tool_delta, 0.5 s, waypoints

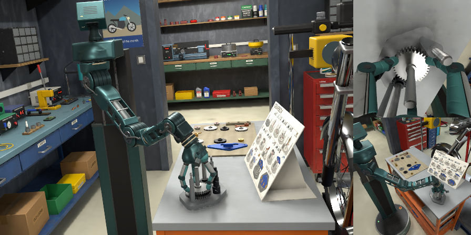R 26 576 1288, 0 100 0, -90 0 44, 70, tips 0 -43 152, 36 21 152, -39 23 152. Base. Camera 633, -2 24 97, 100 9 0

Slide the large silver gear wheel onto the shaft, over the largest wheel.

R499499486500500500512t500493501i507504501m496502500 B500500500
